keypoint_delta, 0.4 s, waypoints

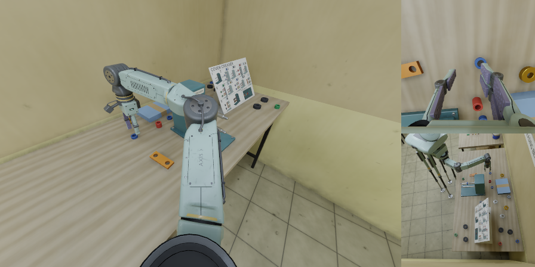R -320 396 512, -7 100 -2, -68 -4 73, 52. Base. Head -12 40. Camera 479, 0 64 76, 100 0 0

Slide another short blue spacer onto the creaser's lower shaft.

R460539519520498506514504500 B500500500
